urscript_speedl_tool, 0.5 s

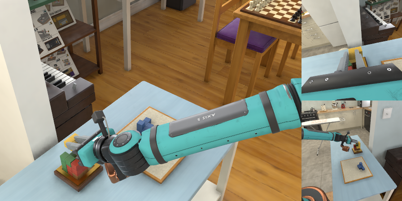R -195 675 646, -73 42 54, 59 0 81, 20. Camera 808, 2 63 78, 100 -2 0

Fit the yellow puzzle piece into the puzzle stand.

speedl(in_tool([-0.021, 0.000, 0.009, 0.00, 0.00, 0.00]), a=5)
rq_move(230)
